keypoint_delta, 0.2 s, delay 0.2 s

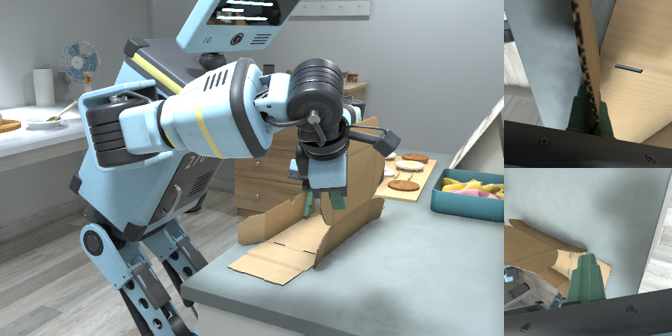R 135 253 731, 26 84 48, -13 52 -84, 0. L 133 429 1154, -19 94 -28, 82 0 -57, 3. Base. Camera 447, 0 27 96, 100 -1 0

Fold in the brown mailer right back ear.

R505543485505487513502490515 L496500479500501501506501495
